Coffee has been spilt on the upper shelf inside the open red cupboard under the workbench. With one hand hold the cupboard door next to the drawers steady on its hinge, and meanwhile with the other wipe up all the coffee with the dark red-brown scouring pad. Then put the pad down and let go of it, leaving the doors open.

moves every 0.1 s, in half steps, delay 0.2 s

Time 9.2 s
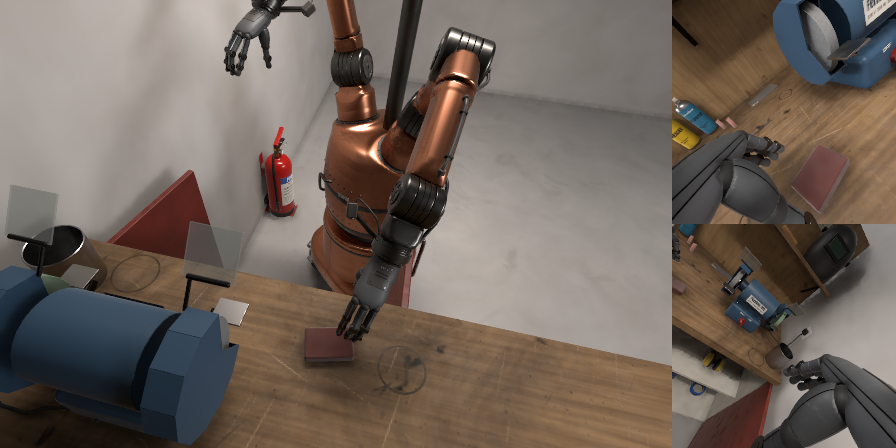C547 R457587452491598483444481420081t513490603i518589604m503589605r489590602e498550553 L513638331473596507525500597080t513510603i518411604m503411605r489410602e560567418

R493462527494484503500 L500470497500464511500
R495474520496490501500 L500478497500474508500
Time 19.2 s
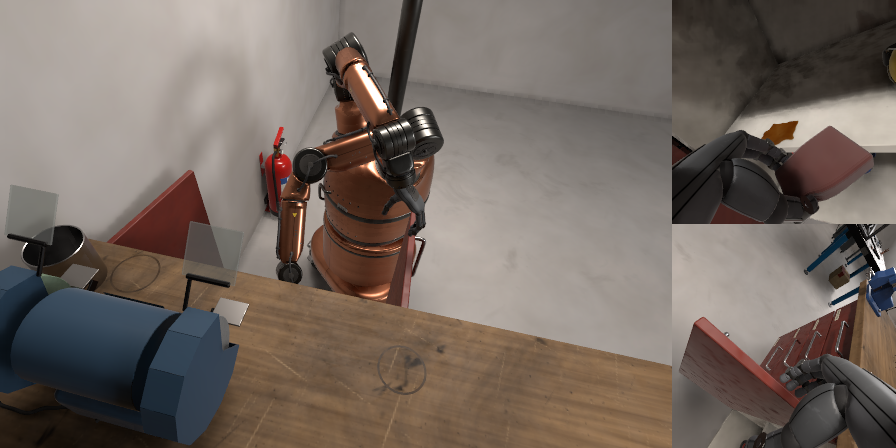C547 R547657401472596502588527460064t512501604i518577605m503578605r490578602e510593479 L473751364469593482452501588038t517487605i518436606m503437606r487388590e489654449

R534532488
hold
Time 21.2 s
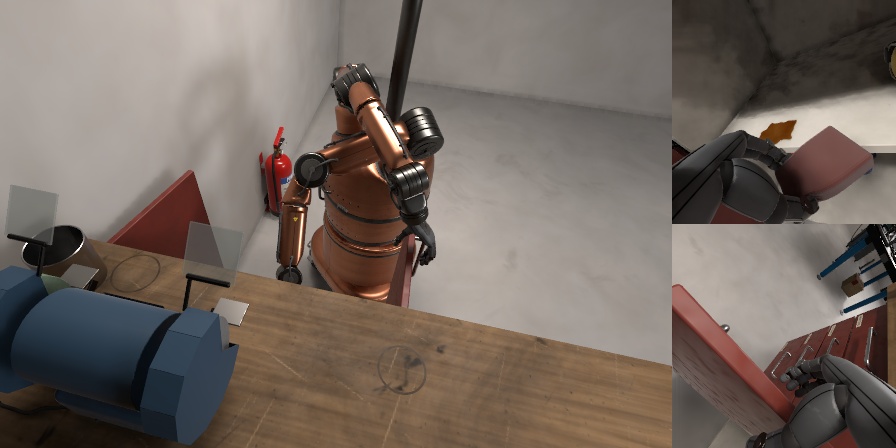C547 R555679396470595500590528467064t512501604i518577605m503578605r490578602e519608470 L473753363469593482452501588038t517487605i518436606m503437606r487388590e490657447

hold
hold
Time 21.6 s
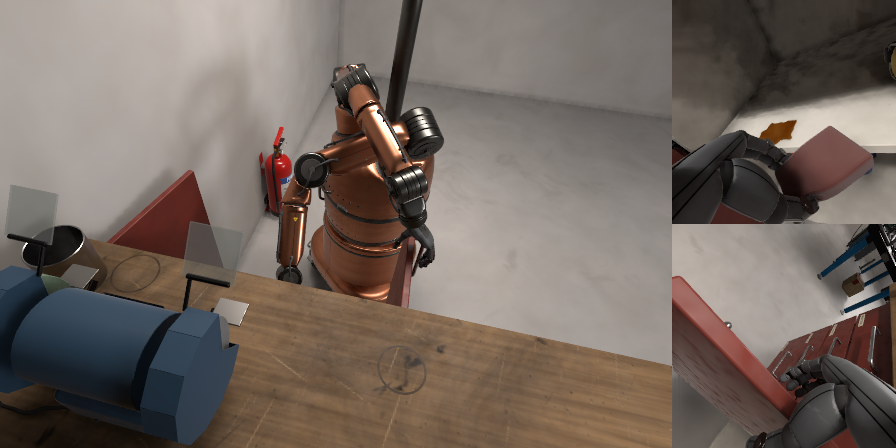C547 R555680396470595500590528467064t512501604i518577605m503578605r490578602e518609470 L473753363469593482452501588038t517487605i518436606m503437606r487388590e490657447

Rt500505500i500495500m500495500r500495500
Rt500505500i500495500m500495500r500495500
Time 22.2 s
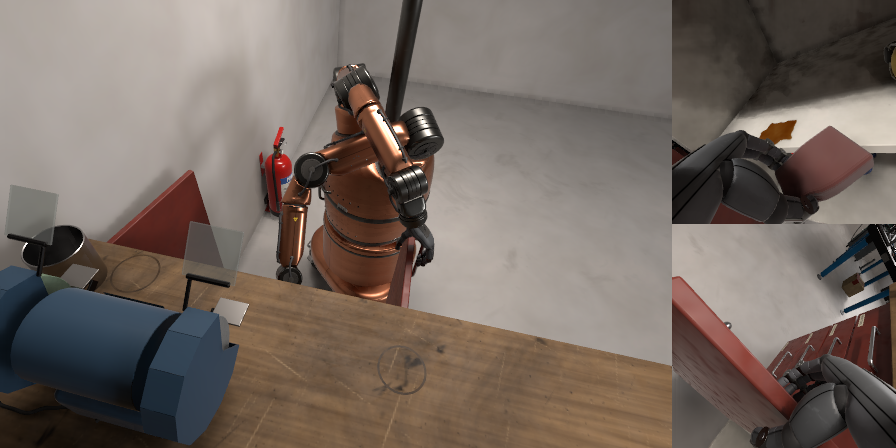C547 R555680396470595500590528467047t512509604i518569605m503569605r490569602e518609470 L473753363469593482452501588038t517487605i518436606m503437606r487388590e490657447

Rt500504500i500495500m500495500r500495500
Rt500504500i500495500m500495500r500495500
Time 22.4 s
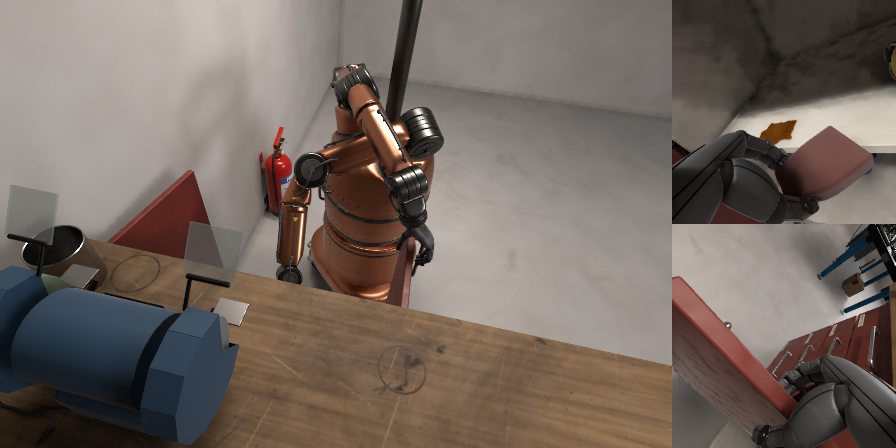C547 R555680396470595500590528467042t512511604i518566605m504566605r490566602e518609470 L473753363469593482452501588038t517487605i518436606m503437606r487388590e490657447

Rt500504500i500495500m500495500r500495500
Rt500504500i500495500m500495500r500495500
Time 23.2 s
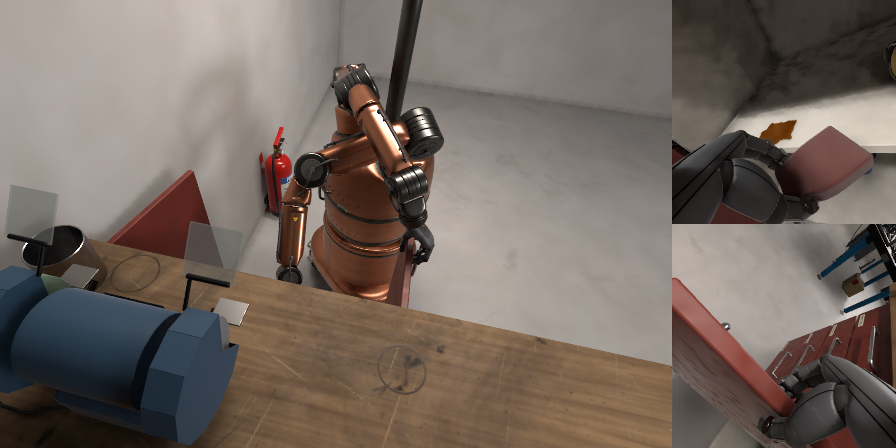C547 R555680396470595500590528467020t513521605i518553605m504554606r490554602e519609470 L473753363469593482452501588038t517487605i518436606m503437606r487388590e490657447

Rt501507498i500496498m500497499r500498499
Rt502522493i499488495m500493498r500496499
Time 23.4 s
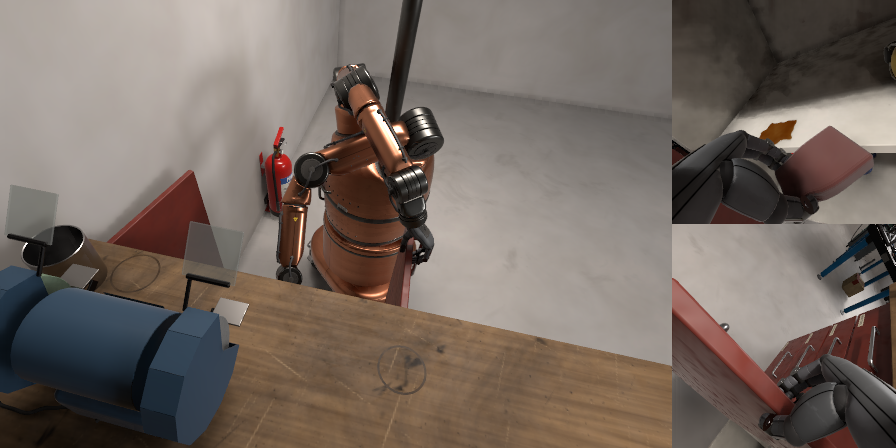C547 R555680396470595500590528467019t513522605i518552606m504555605r490555602e519609470 L473753363469593482452501588038t517487605i518436606m503437606r487388590e490657447

Rt504534484i499482491m500489496r500495498
Rt504534483i499480491r500495499
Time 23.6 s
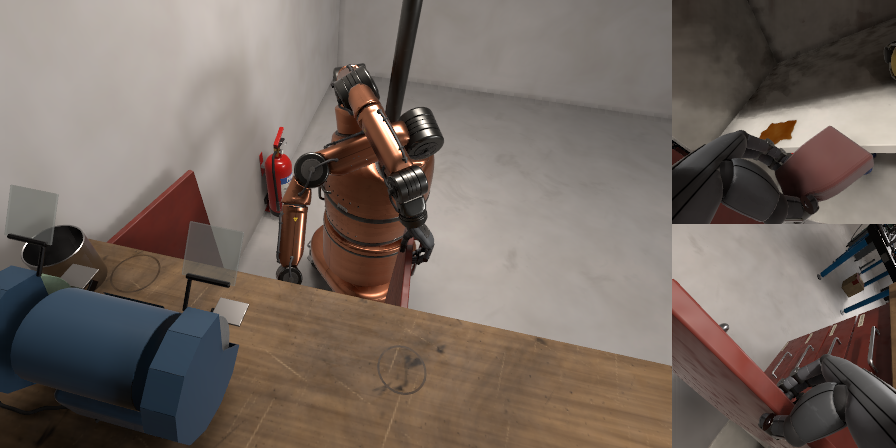C547 R555680396470595500590528467017t513523604i518551605m504554605r490554602e518609470 L473753363469593482452501588038t517487605i518436606m503437606r487388590e490657447

Rt505534483i499479491m500489496
hold
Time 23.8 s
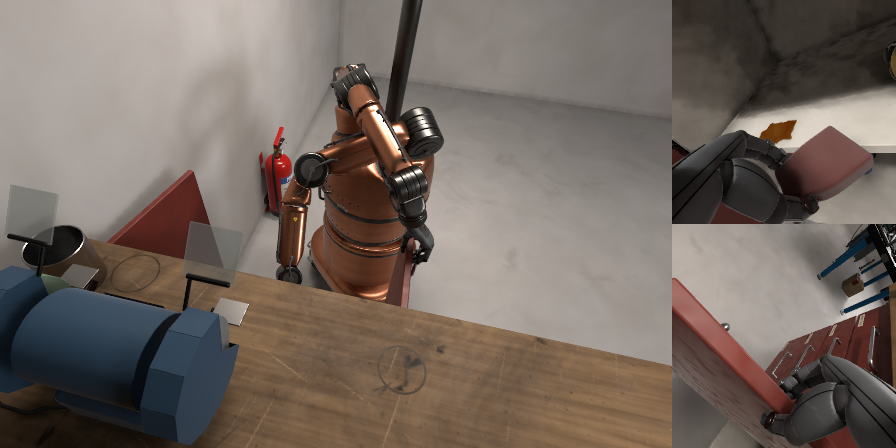C547 R555680396470595500590528467014t512525604i518550605m503553605r489554602e518609470 L473753363469593482452501588038t517487605i518436606m503437606r487388590e490657447

Ri499479490r501495498
hold
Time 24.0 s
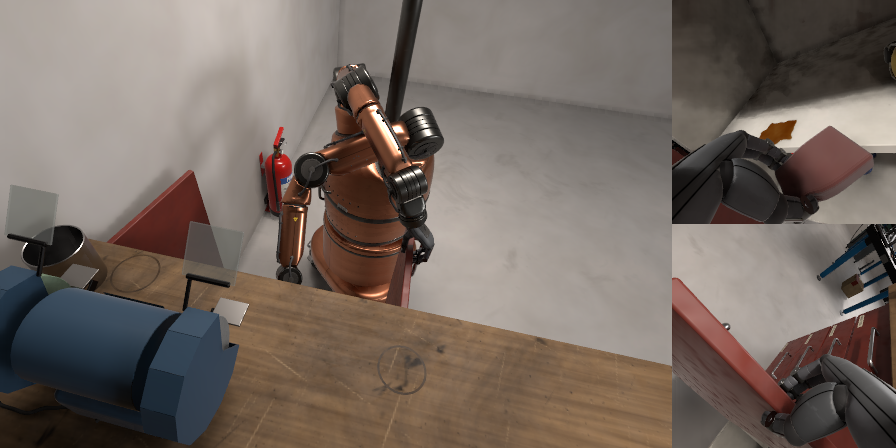C547 R555680396470596500590528467014t512525604i517551605m503553605r489553602e518609470 L473753363469593482452501588038t517487605i518436606m503437606r487388590e490657447

hold
L512506462
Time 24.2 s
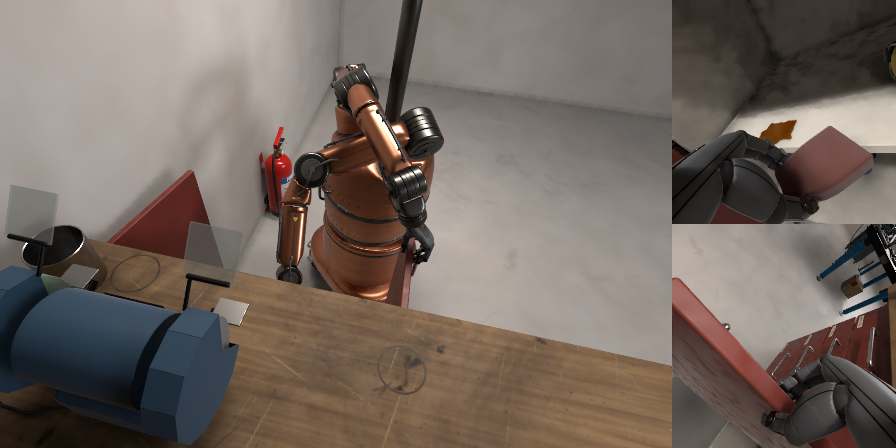C547 R555680396471596500590527467014t512525604i518551605m503553605r490553602e518609470 L473753363469593482452501588038t517487605i518436606m503437606r487388590e490657447

L522514422
L526518409
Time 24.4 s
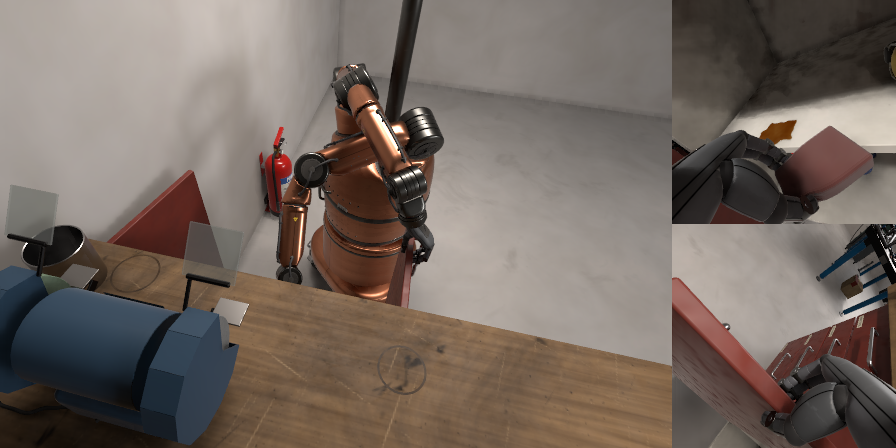C547 R555680396471596500590527467014t512525604i518550605m503553605r490553602e518609470 L473753362469593482452501588038t517487605i518436606m503437606r487388590e490657447

L522518416e555530417
L516524440e551534438
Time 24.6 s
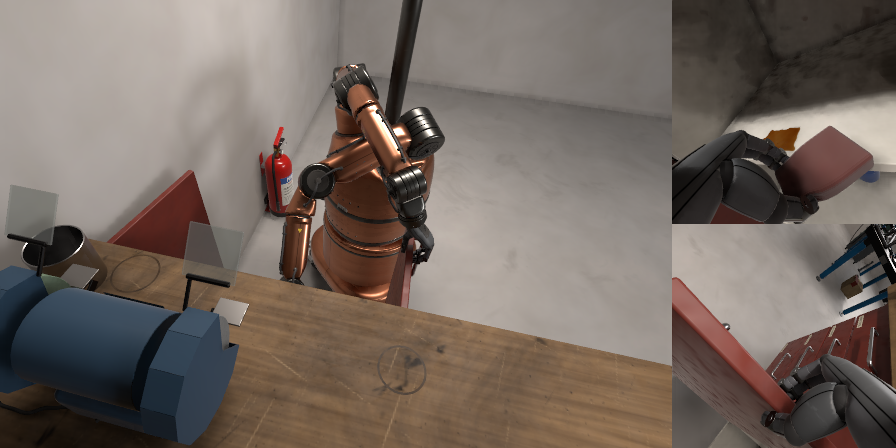C547 R555680396471596500590527467014t512525604i518550605m503553605r490553602e518609470 L476756352469593482452501588038t517487605i518436606m503437606r487388590e494660439

L513526463e542538462
L519520483501496501500e524526484
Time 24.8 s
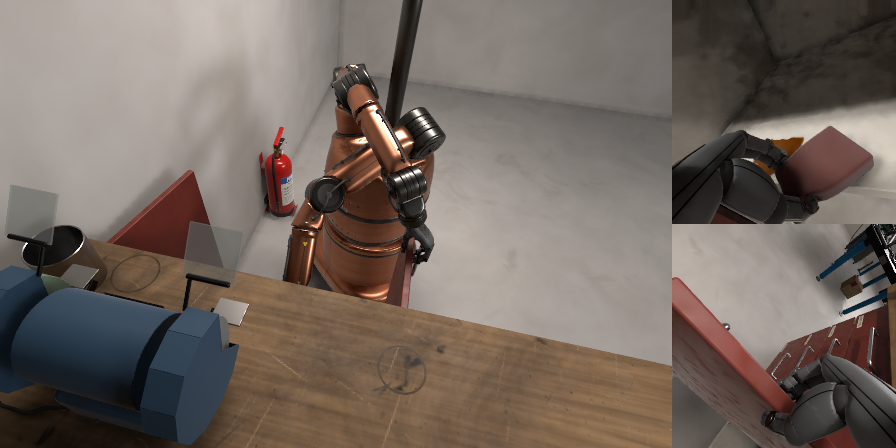C547 R555680396471596500590527467014t512525604i518550605m503553605r490553602e518609470 L478758343469593482452500588038t517487605i518436606m503437606r487388590e500663430

L531512491500490500500e511512494
L541506495500488500500e501502499
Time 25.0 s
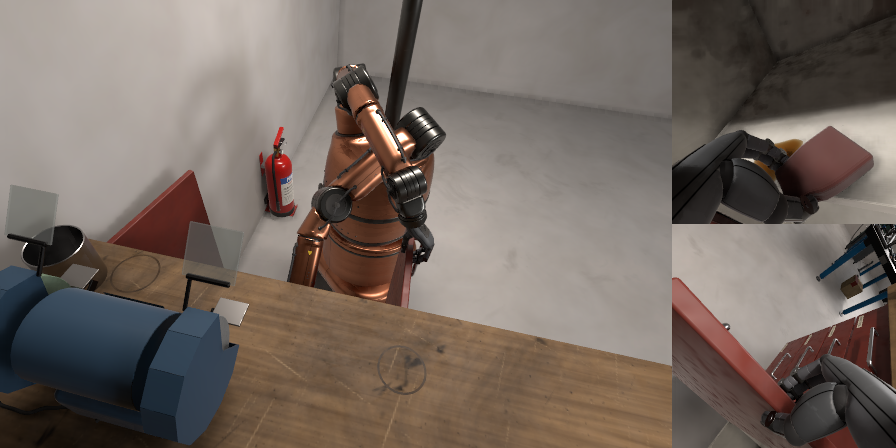C547 R555680396471596500590527467014t512525604i518550605m503553605r490553602e518609470 L480761340469593483452500587038t517487605i518436606m503437606r487388590e504667426

L548502493500486500500e499494499
L549500492499486501500
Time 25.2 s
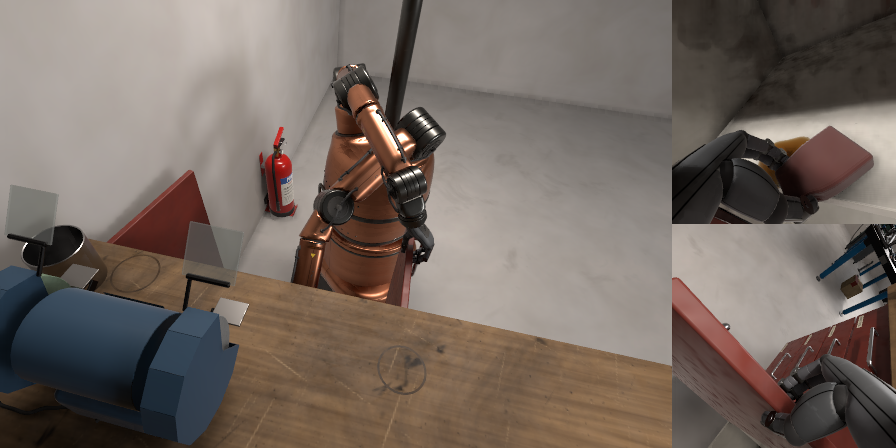C547 R555680396471596500590527467014t512525604i518550605m503553605r490553602e518609470 L484762339470593481448500585038t517487605i518436606m503437606r487388590e506669425

L547500492500486500500
L547498492500486500500
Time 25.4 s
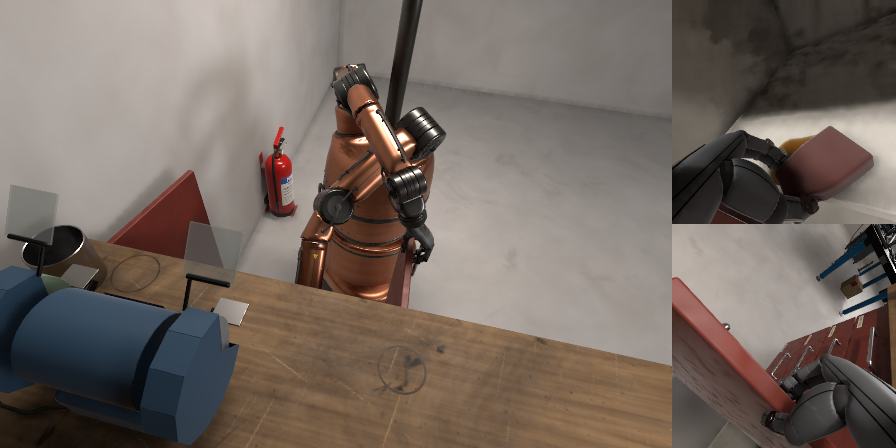C547 R555680396471596500590527467014t512525604i518550605m503553605r490553602e518609470 L489762339471593480443500582038t517487605i518436606m503437606r487388590e506668425

L549500492500486500500
Rm501488495r500496499 L549500492500486500500
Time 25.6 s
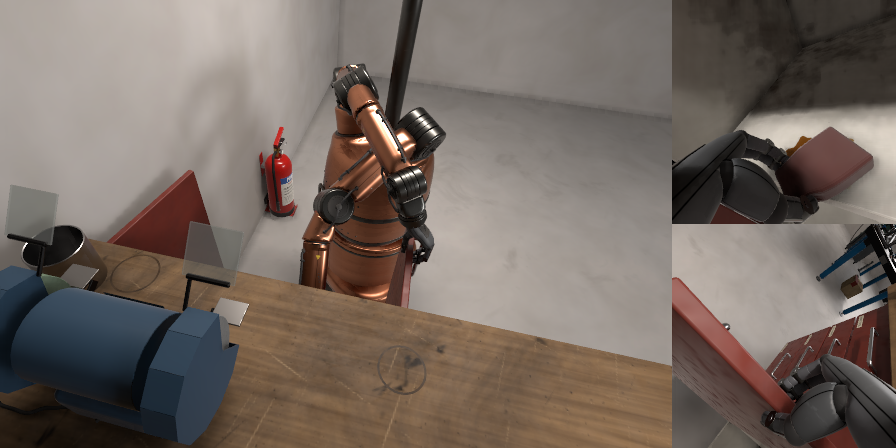C547 R555680396471596500590527467014t512525604i518550605m503553605r490553602e518609470 L495762338472593478439500579038t517487605i518436606m503437606r487388590e506668424

L544498489500486500500
L518498478
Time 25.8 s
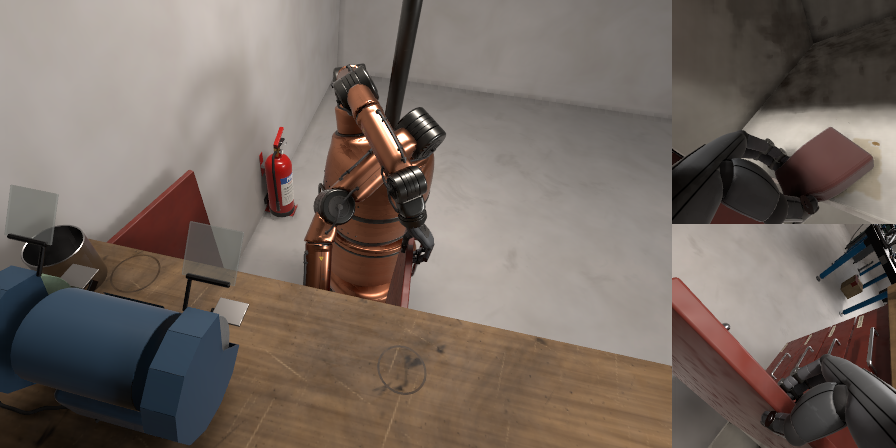C547 R555680396471596500590527467014t512525604i518550605m503553605r490553602e518609470 L500762337473593477435500576038t517487605i518436606m503437606r487388590e506667423

L488498472500502500500
L467498485500508500500
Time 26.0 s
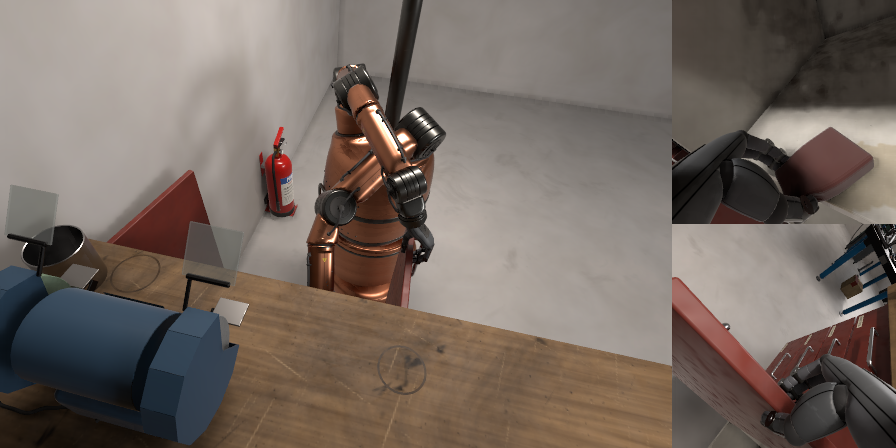C547 R555680396471596500590527467014t513525604i518550605m503553605r490553602e518609470 L504762335474593475431500573038t517487605i518436606m503437606r487388590e507667422

L456498499500512500500
L452500507500514500500
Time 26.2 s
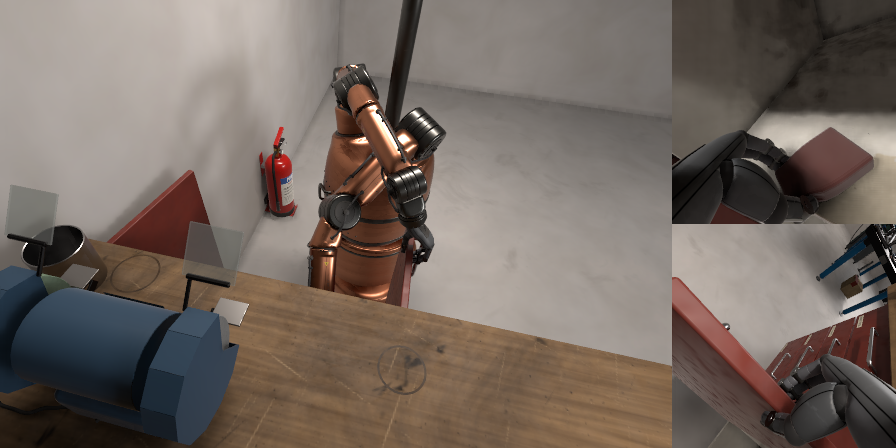C547 R555680396471596500590527467014t513525604i518550605m503553605r490553602e518609470 L502762332473593476433500574038t517487605i518436606m503437606r487388590e510668420

L451500508500516500500
L449500510500516500500
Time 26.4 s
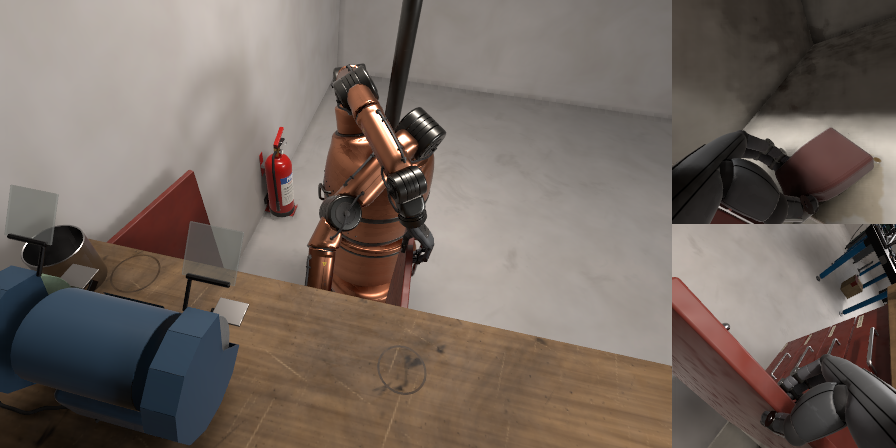C547 R555680396471596499590527467014t513525604i518550605m503553605r490553602e518609470 L497762332472593477436500577038t517487605i518436606m503437606r487388590e510669420

L451498508500514500500
L452498507500514500500
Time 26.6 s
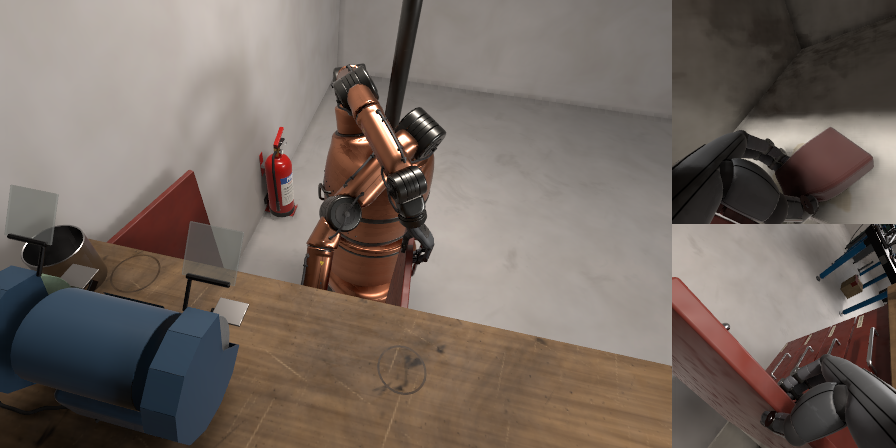C547 R555680396471596499590527467014t513525604i518550605m503553605r490553602e518609470 L491762333471593479441500581038t517487605i518436606m503437606r487388590e510670420

L453496508500514500500
L465486508500510500500
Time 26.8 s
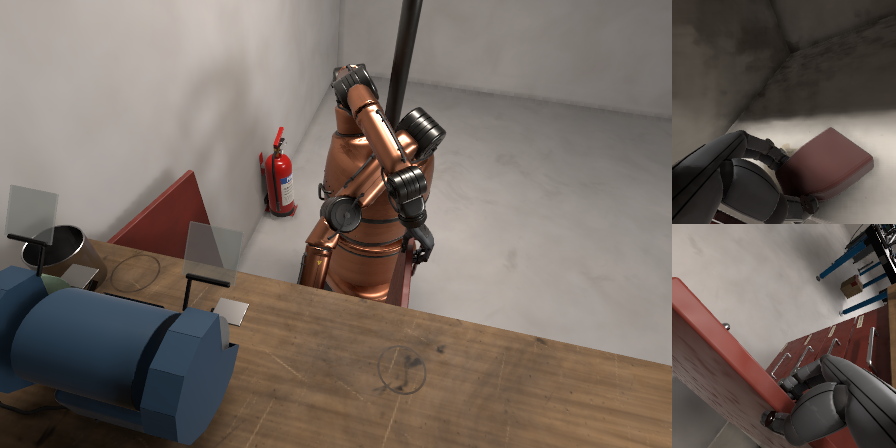C547 R555680396471596499590527467014t513525604i518550605m503553605r490553602e518609470 L485762334470593481446500584038t517487605i518436606m503437606r487388590e511671421

L475474509499506501500
L481468529499504501500
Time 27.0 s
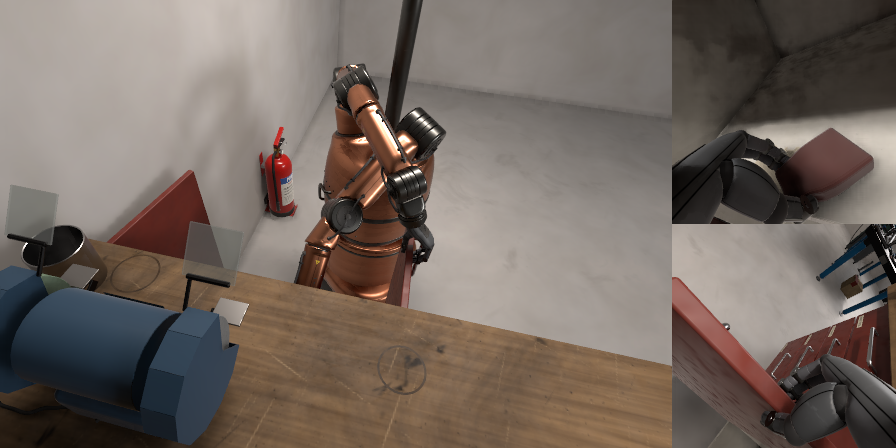C547 R555680396471596500590527467014t513525604i518550605m503553605r490553602e518609470 L481762335469594482450500586038t517487605i518436606m503437606r487388590e511673421

L484470551
L483478572
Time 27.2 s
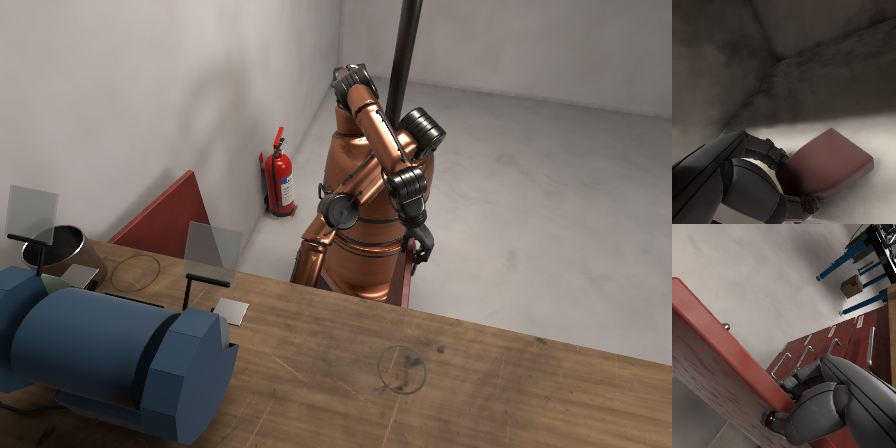C547 R555680396471596500590527467014t513525604i518550605m503553605r490553602e518609470 L478759337468593482451500587038t517487605i518436606m503437606r487388590e509670422

L482486588
L479490594
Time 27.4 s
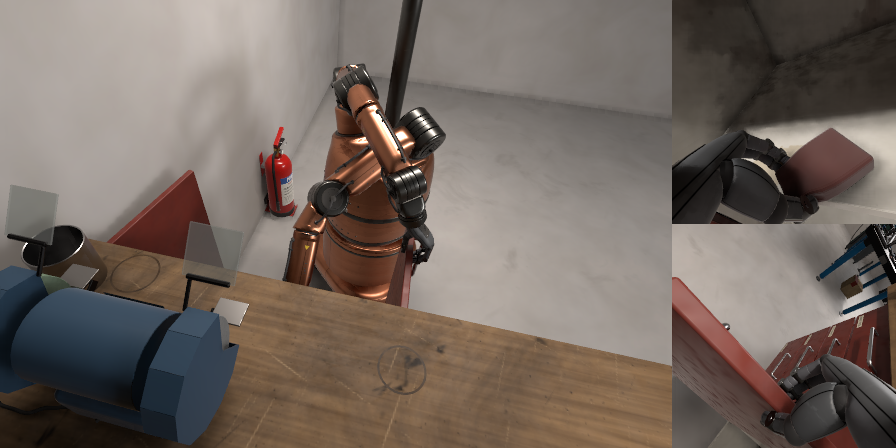C547 R555680396471596500590527467014t513525604i518550605m503553605r490553602e518609470 L476755343468593482452500588038t517487605i518436606m503437606r487388590e502664427

L482492585
L490496551
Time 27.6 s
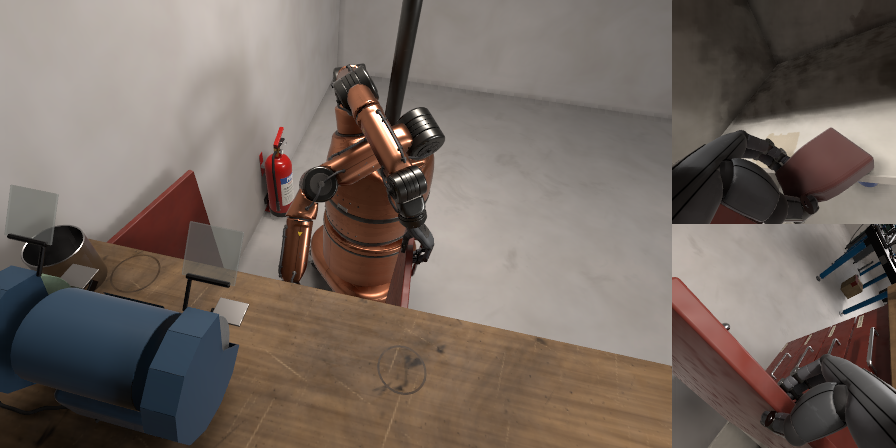C547 R555680396471596500590527467014t513525604i518550605m503553605r490553602e518609470 L474754354468593482452500588038t517487605i518436606m503437606r487388590e495659436

L496498516
hold
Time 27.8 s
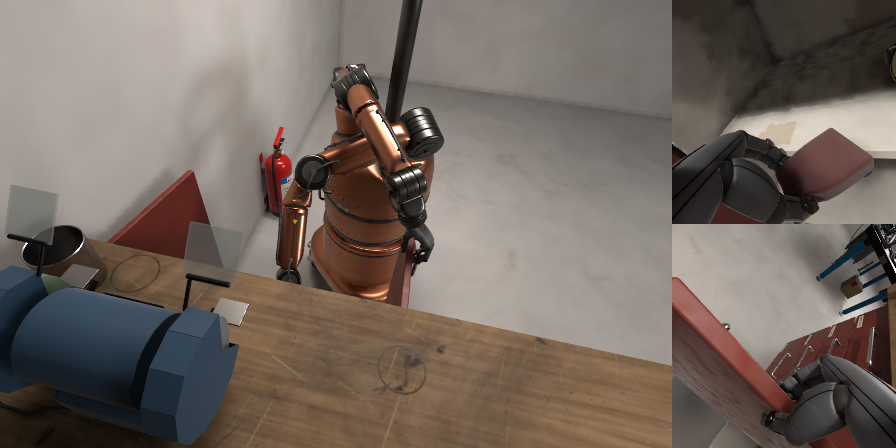C547 R555680396471596499590527467014t513525604i518550605m503553605r490553602e518609470 L472753362468593482452500588038t517487605i518436606m503437606r487388590e491657445

hold
Rt502518494i499489496m501494497r500498499
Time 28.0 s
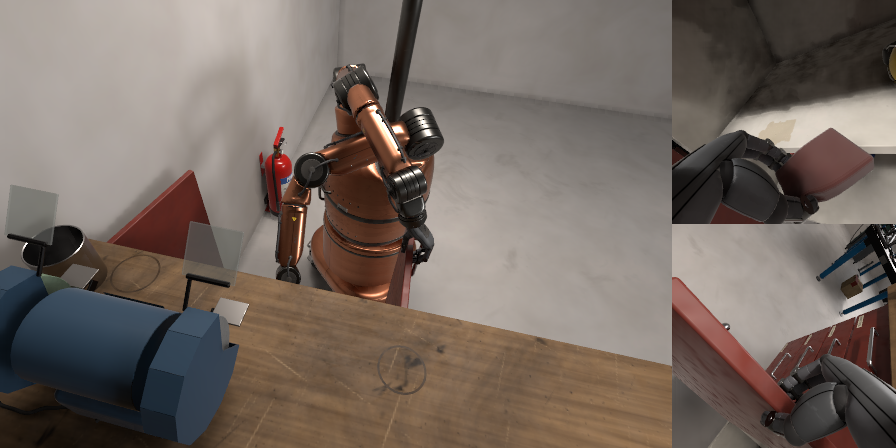C547 R555680396471596500590527467014t513525604i518550605m503553605r490553602e518609470 L472753363468593482452500588038t517487605i518436606m503437606r487388590e490657447

Rt500499500i500499500m500499500r500499500
Rt500498500i500502500m500502500r500502500
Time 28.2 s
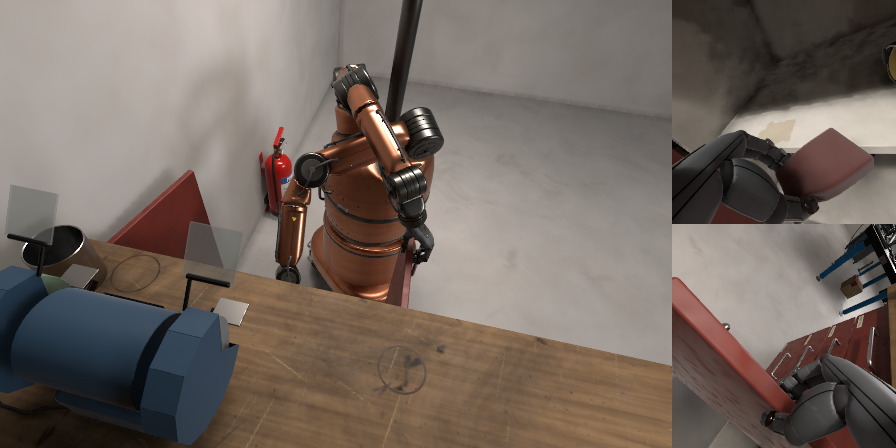C547 R555680396471596499590527467014t513525604i518550605m503553605r490553602e518609470 L472753363468593482452500588038t517487605i518436606m503437606r487388590e490657447

Rt500497500i500504500m499505500r500504500
Rt500492500i500512500m500511500r500509500
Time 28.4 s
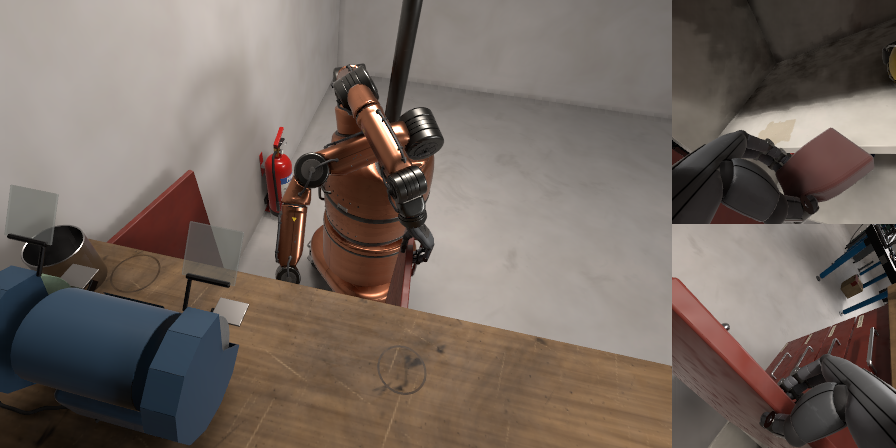C547 R555680396471596500590528467017t512523604i518551605m503553605r490554602e518609470 L472753363468593482452500588038t517487605i518436606m503437606r487388590e490657447

Rt500479499i500524499m500521500r500518501
Rt500475500i500527500m500525500r500523500
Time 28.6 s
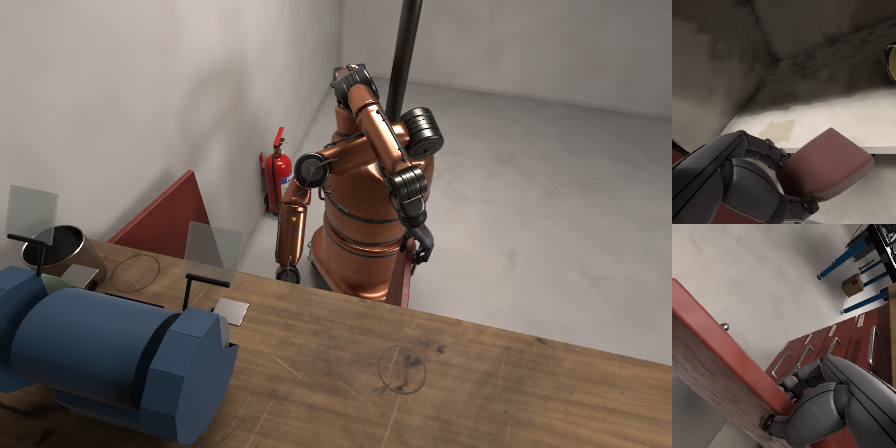C547 R555680396470595500590528467021t512521604i518554605m503556605r490556602e518609470 L472753363468593482452500588038t517487605i518436606m503437606r487388590e490657447

Rm500518500r500518500
Rt500491500r500511499
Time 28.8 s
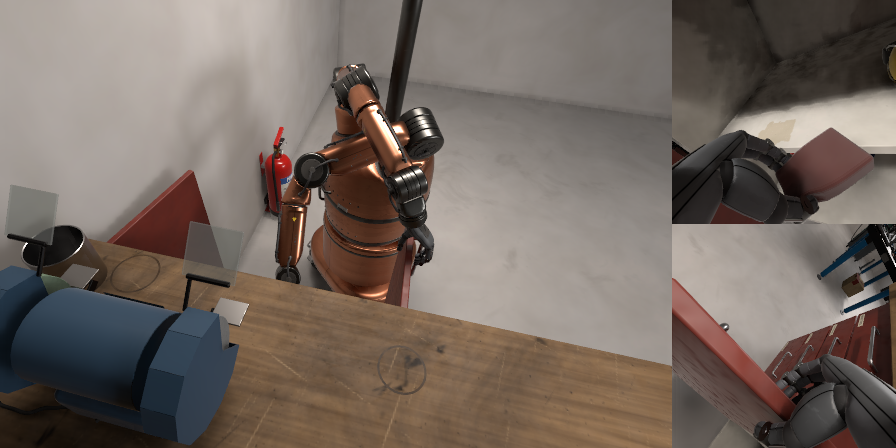C547 R555680396470595500590528467048t512509605i518570606m503570605r489568603e518609470 L472753363468593482452500588038t517487605i518436606m503437606r487388590e490657447

hold
hold
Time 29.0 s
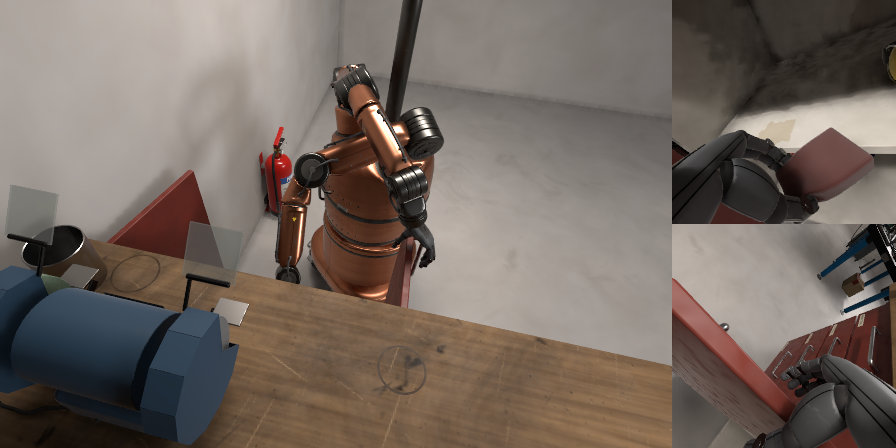C547 R555680396470595500590528467073t512497605i518582606m503582605r489580602e518609470 L472753363468593482452500588038t517487605i518436606m503437606r487388590e490657447

Rr500501500
R500490500 L500492508
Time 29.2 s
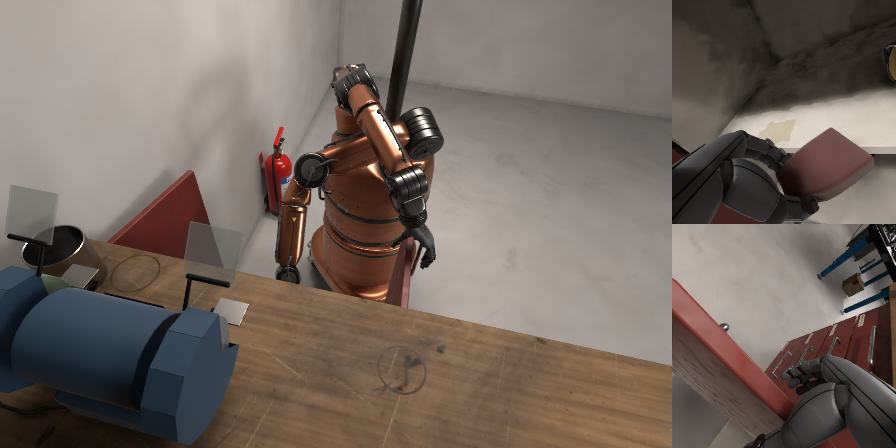C547 R555680396470595500590528467075t512495605i518583605m503583605r489583602e519609470 L472753363468593482452500588038t517487605i518436606m503437606r487388590e490657447

R500474503 L500480517
R496454504 L498464528499500499500
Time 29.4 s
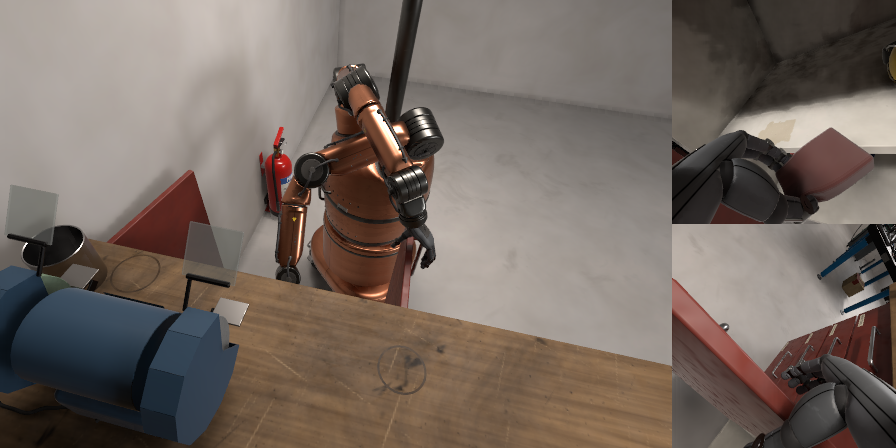C547 R555680396470595500590529467075t512495605i518583605m503583605r489583602e519609470 L472753363468593482452500588038t517487605i518436606m503437606r487388590e490657447

R487434507500504500500 L499452538
R472422515500508497500 L499450538499500499500
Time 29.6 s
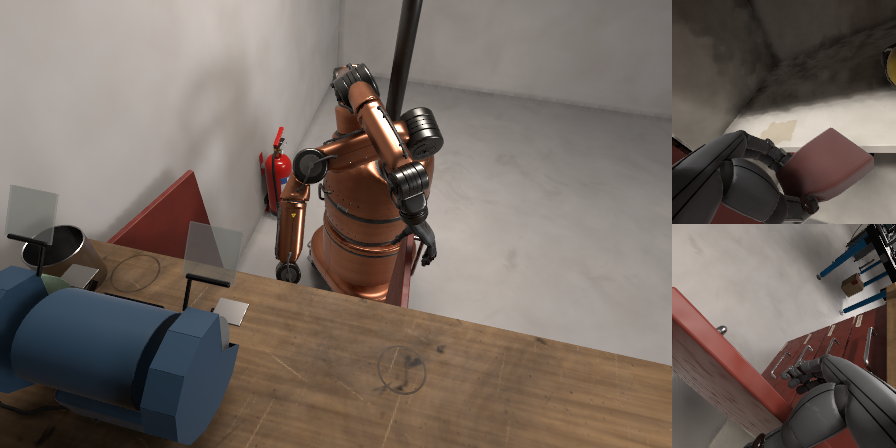C547 R555676397470595500590528467075t512495605i518583605m503583605r489583602e518608471 L472750365468593482452500588038t517487605i518436606m503437606r487388590e489655449

R455424521500510497500 L499458533
R441424524499514496500 L499466527499500499500
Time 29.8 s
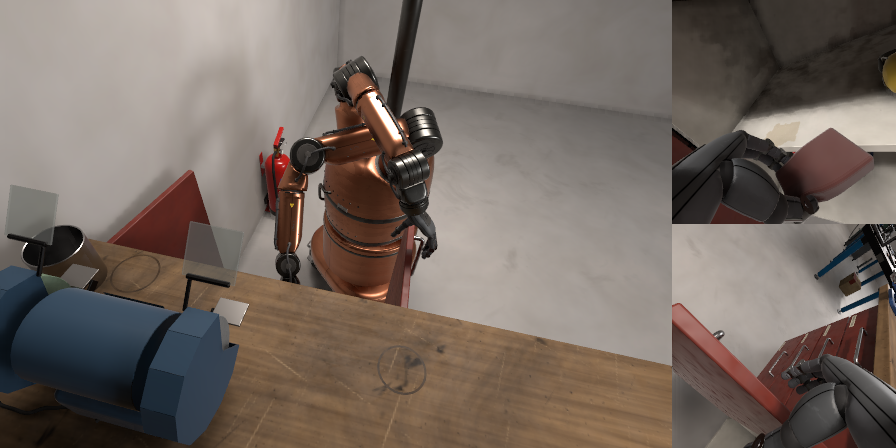C547 R553668398470595500589528465075t512495605i518583605m503583605r489583602e518604472 L472745370469593482452501588038t517487605i518436606m503437606r487388590e487650453

R434424528500516494500 L499472521
R431424531500516494500 L499472518499500499500
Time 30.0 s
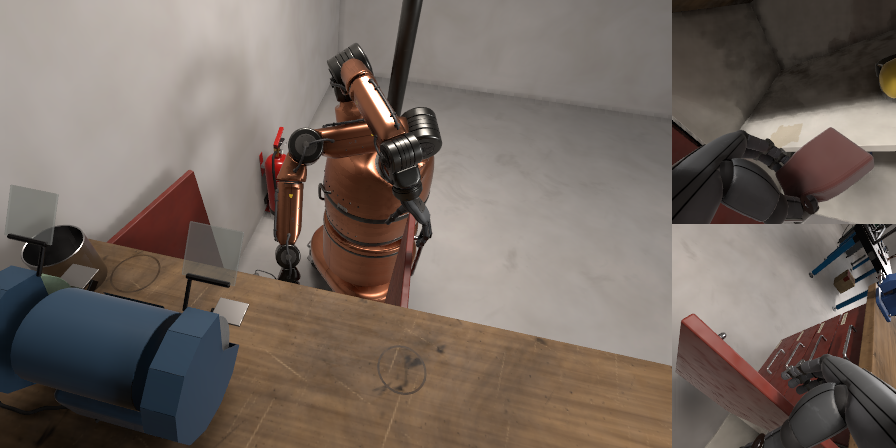C547 R547660400472596501588527461075t512495605i518583605m503583605r489583602e514598476 L472741373469593481452502588038t517487605i518436606m503437606r487388590e486645457

R430424530500516497500 L500474520
R428424531500516497500 L500476520499500499500
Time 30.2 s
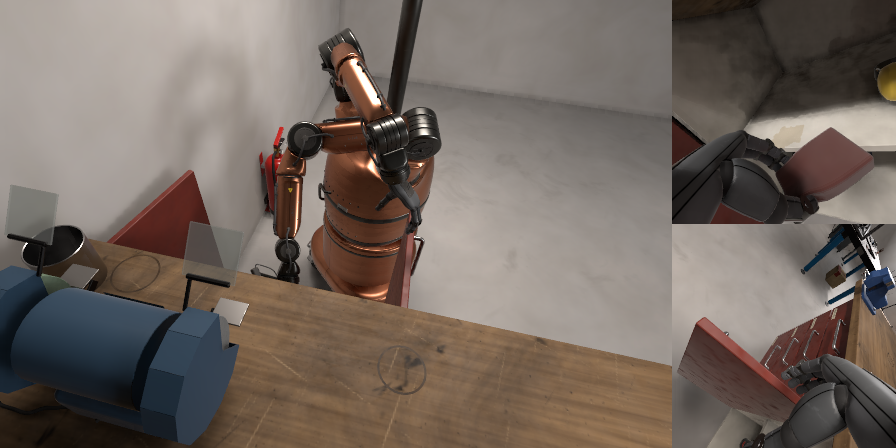C547 R540652403474597503586524455075t512495605i518583605m503583605r489583602e508592481 L472737375469593481452502588038t517487605i518436606m503437606r487388590e485642460

R426424531500518494500 L499476518
R427426533500518494500 L500474517
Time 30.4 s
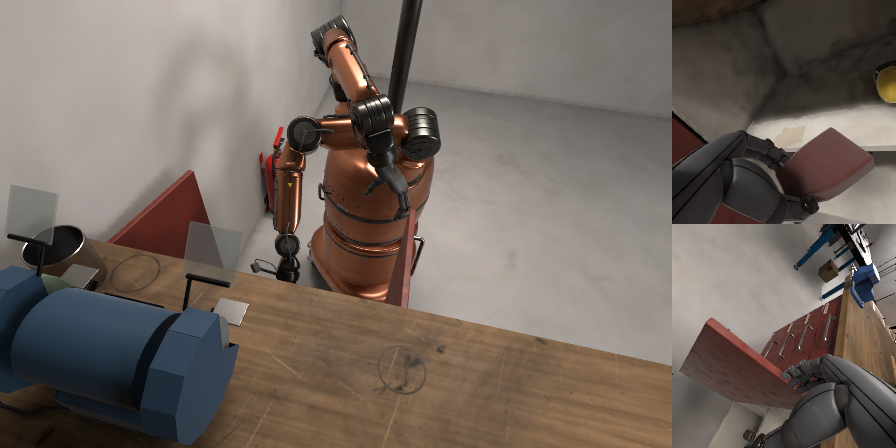C547 R532643407475597504583523450075t512495605i518583605m503583605r489583602e503586486 L472735377470593480452503588038t517487605i518436606m503437606r487388590e485640463

R427426533499518496500 L503468517
R427426533497518494500 L507460518
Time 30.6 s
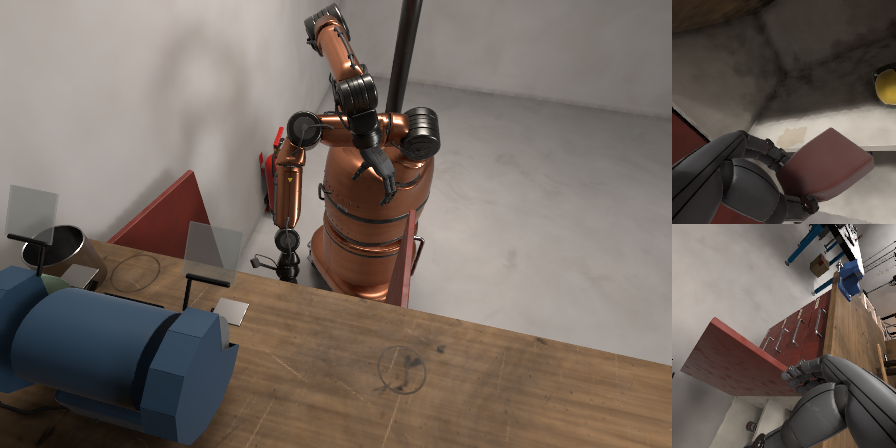C547 R524635410478597505580521444075t512495605i518583605m503583605r489583602e499582492 L471732379470593480452504588038t517487605i518436606m503437606r487388590e485638465

R426426534497520494500 L509450517499502499500
R426428534499522496500 L512436517
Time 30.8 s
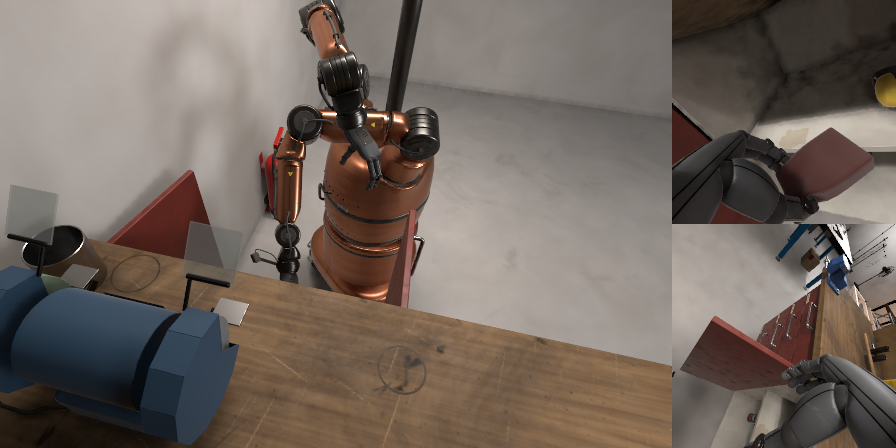C547 R516627414480598506577519439075t512495605i518583605m503583605r489583602e495578498 L472728381470593480452504588038t517487605i518436606m503437606r487388590e485634467

R427430535497524494500 L517422517
R431434537497524494500 L524410515
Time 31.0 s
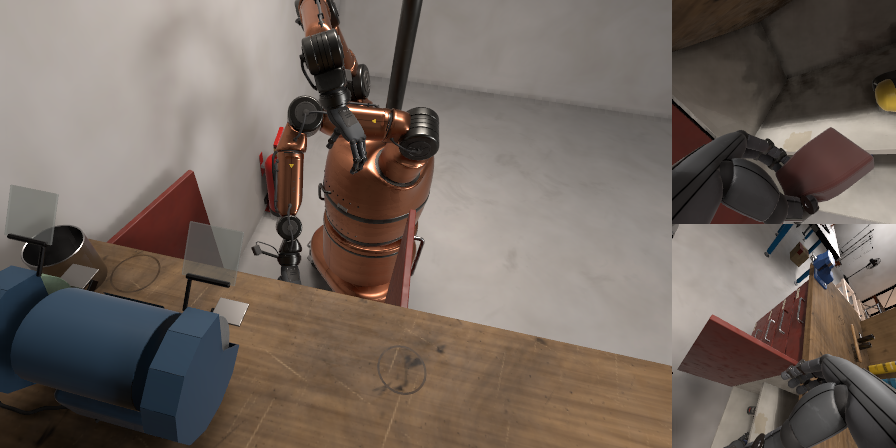C547 R507619418483598506572516432075t512495605i518583605m503583605r489583602e492575504 L473722383471593480453504588038t517487605i518436606m503437606r487388590e485629470

R437442534497522494500 L529402514
R445450531496520496500 L530396512
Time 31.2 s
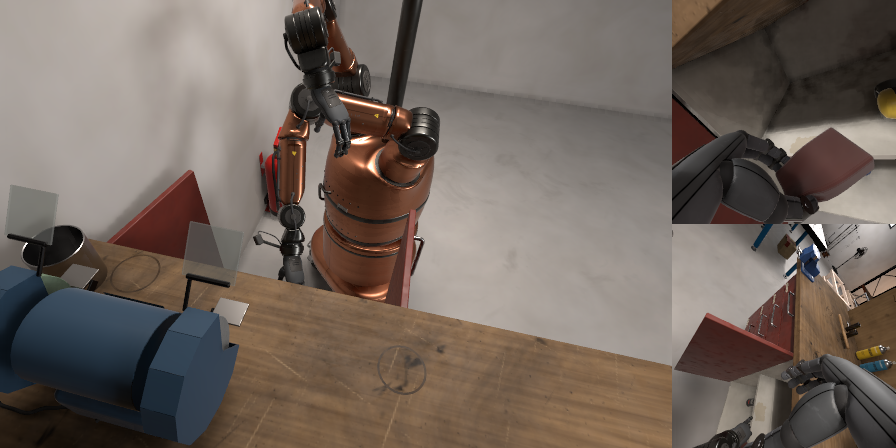C547 R500611422486599506566514426075t512495605i518583605m503583605r489583602e490573509 L475713385470593480453504588038t517487605i518436606m503437606r487388590e487621472

R455460526496520496500 L530398509500502500500
R459464525497520497500 L531394508
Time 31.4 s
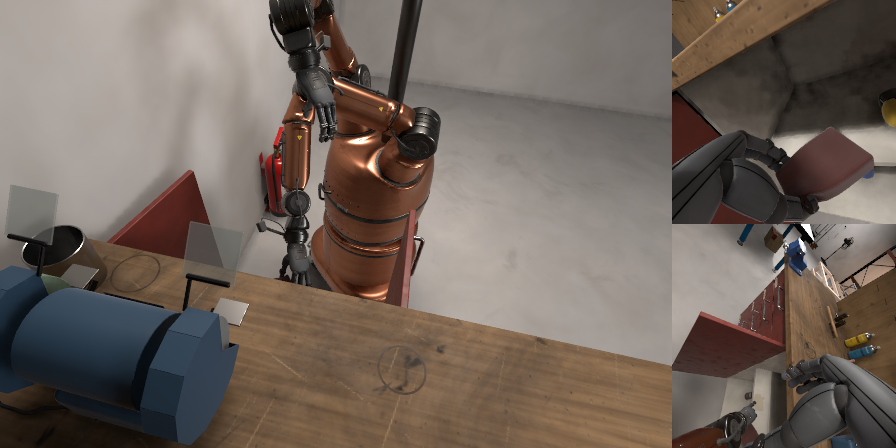C547 R493605426488599506560511421075t512495605i518583605m503583605r489583602e489572514 L478702386470593480453504588038t517487605i518436606m503437606r487388590e490611474

R464468523497518497500 L531394505
R467470523496516496500 L533398501500502500500e565418510
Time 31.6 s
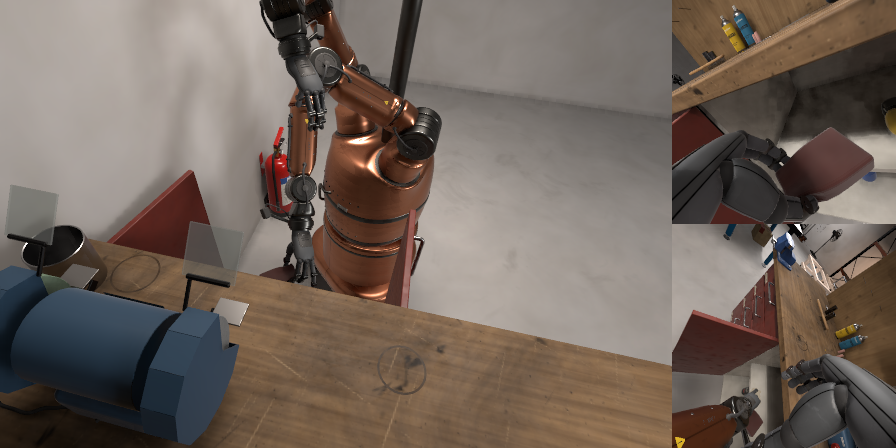C547 R488601429490599505553509416075t512495605i518583605m503583605r489583602e488570518 L482690387470593480454504588038t517487605i518436606m503437606r487388590e495601476

R467472523496518496500 L534398496e571420504
R468472522497518497500 L535398487500504500500e576426496
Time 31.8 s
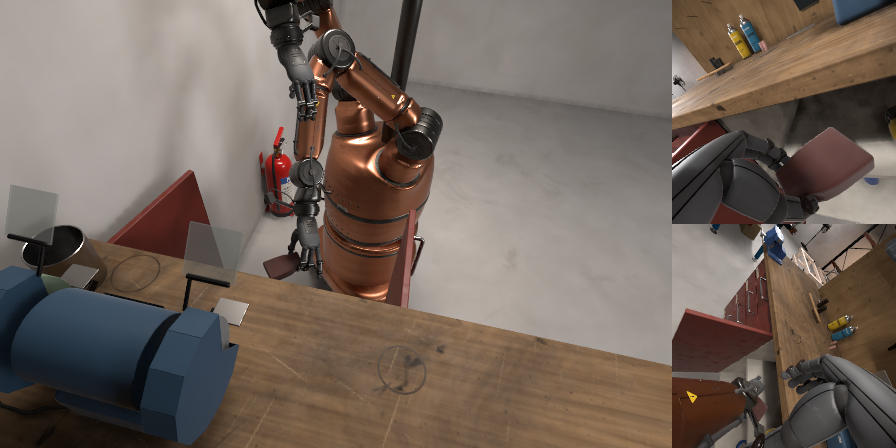C547 R484597431492600504548507412075t512495605i518583605m503583605r489583602e488569521 L485678388470593480454504589038t517487605i518436606m503437606r487388590e501591478

R468472522497516497500 L539402474500508500500e580432483
R469476520496514499500 L542414457501510499500e583440463
